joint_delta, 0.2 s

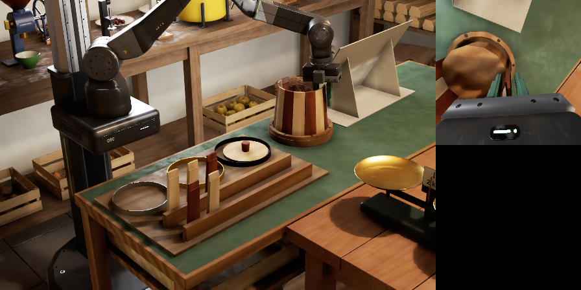R joints -48 61 48 -2 66 -68, 578 471 123, 8 4 -100, 89 45 9, 27. Torso joints 496. Base. Camera 1838 -976 936, -70 56 -45, 64 77 -4

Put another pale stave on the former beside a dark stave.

R501498500500502499500 B500500500
